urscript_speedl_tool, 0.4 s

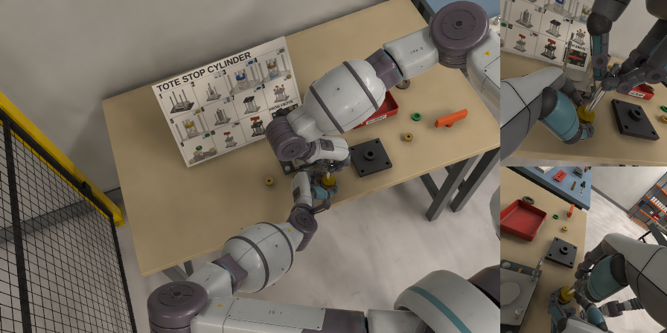R 76 1211 604, 0 100 0, 100 0 10, 0, tips 29 48 152, 35 70 155, 8 61 151. L 70 1315 602, 64 64 42, 55 0 -84, 22, tips 22 -28 153, 23 -85 155, 9 -56 79. Base. Camera 1350, -11 89 45, 99 12 0

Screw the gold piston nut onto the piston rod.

speedl(in_tool([0.000, -0.002, 0.000, 0.00, 0.00, 0.04]), a=5) # right
rq_move(193) # right
set_thumb([-0.005, -0.057, 0.014]) # right
set_index([0.006, 0.049, 0.007]) # right
set_middle([0.002, 0.050, 0.010]) # right
speedl(in_tool([0.002, 0.001, -0.001, 0.00, 0.00, 0.00]), a=5) # left
rq_move(242) # left
set_thumb([0.000, 0.000, 0.000]) # left
set_index([0.000, 0.000, 0.000]) # left
set_middle([0.000, 0.000, 0.000]) # left
set_base([0.000, 0.000, 0.000])
